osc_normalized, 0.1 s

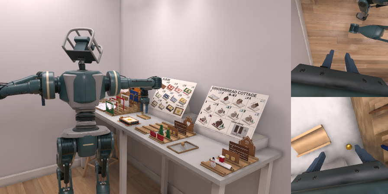R 325 -559 34, 0 0 -100, 100 7 0, 94. L 304 260 152, -1 -1 -100, -100 -6 1, 36. Base. Camera -1595 184 574, 91 -36 -20, -36 -93 3

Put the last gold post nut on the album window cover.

[0.001, 0.002, -0.014, 0.000, 0.000, 0.000, -0.71, 0.000, 0.000, 0.000, 0.000, 0.000, 0.000, 0.35, 0.000, 0.000, 0.000]
